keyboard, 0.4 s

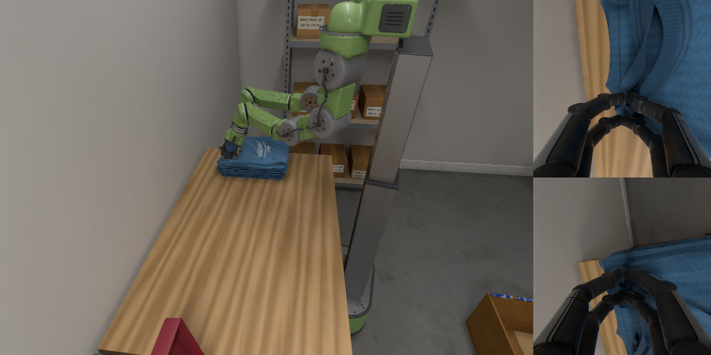R -168 774 1418, -33 94 10, 90 34 -26, 0, tips 18 -5 148, 18 10 147, -18 6 147, -18 -3 147. L -195 771 1236, -41 91 5, 90 41 -12, 0, tips 19 10 144, 18 -3 142, -18 -5 143, -18 5 143. Base. Camera 868, 0 59 81, 100 0 0

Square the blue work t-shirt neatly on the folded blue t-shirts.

L> a6 f1 l1
